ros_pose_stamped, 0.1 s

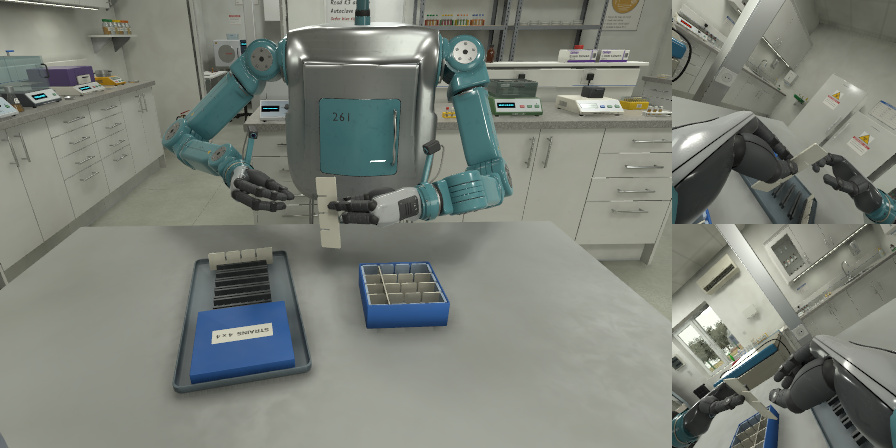R 473 -119 172, 31 94 -17, 95 -30 7, 11, tips 15 34 124, 21 60 126, 4 60 125. L 505 -18 172, -30 -94 -15, -95 30 0, 0, tips 15 -39 125, 17 -51 126, 6 -44 66. Base. Camera 1146 47 438, -90 -9 -42, -10 99 0
right_pose: {position: {x: 0.4733, y: -0.1188, z: 0.1717}, orientation: {x: -0.602, y: -0.470, z: -0.536, w: 0.361}}
right_gripper: {position: 0.0113}
right_thumb: {thumb_x: 0.0146, thumb_y: 0.0337, thumb_z: 0.1242}
right_index: {index_x: 0.0210, index_y: 0.0601, index_z: 0.1258}
right_middle: {middle_x: 0.0042, middle_y: 0.0599, middle_z: 0.1251}
left_pose: {position: {x: 0.5049, y: -0.0177, z: 0.1720}, orientation: {x: 0.447, y: -0.614, z: 0.385, w: 0.524}}
left_gripper: {position: 0.0000}
left_thumb: {thumb_x: 0.0151, thumb_y: -0.0389, thumb_z: 0.1246}
left_index: {index_x: 0.0170, index_y: -0.0515, index_z: 0.1257}
left_middle: {middle_x: 0.0064, middle_y: -0.0437, middle_z: 0.0659}
base: {forward: 0.0000, left: 0.0000, turn_left: 0.000}

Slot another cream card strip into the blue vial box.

right_pose: {position: {x: 0.4701, y: -0.1288, z: 0.1629}, orientation: {x: -0.617, y: -0.525, z: -0.490, w: 0.322}}
right_gripper: {position: 0.0115}
right_thumb: {thumb_x: 0.0146, thumb_y: 0.0337, thumb_z: 0.1241}
right_index: {index_x: 0.0210, index_y: 0.0602, index_z: 0.1258}
right_middle: {middle_x: 0.0042, middle_y: 0.0598, middle_z: 0.1251}
left_pose: {position: {x: 0.5064, y: -0.0056, z: 0.1640}, orientation: {x: 0.424, y: -0.677, z: 0.359, w: 0.483}}
left_gripper: {position: 0.0003}
left_thumb: {thumb_x: 0.0159, thumb_y: -0.0461, thumb_z: 0.1219}
left_index: {index_x: 0.0179, index_y: -0.0447, index_z: 0.1240}
left_middle: {middle_x: 0.0063, middle_y: -0.0437, middle_z: 0.0666}
base: {forward: -0.0001, left: -0.0002, turn_left: 0.000}
